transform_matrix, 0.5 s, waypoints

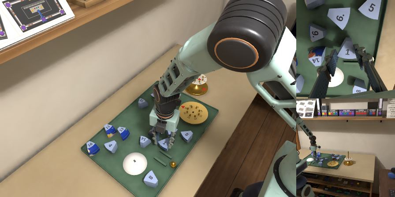R 456 40 65, 0 0 -100, -96 -29 0, 43. Base. Camera 198 425 791, 45 -53 -72, -78 -63 -3
matrix: 0.293 -0.956 0.003 0.456 -0.956 -0.293 0.003 0.040 -0.002 -0.003 -1.000 0.065; gripper: 0.043
base: 0.000 0.000 0.000

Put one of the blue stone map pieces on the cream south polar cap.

matrix: 0.626 -0.780 0.003 0.465 -0.780 -0.626 0.005 -0.053 -0.002 -0.005 -1.000 0.136; gripper: 0.033
base: 0.000 0.000 0.001
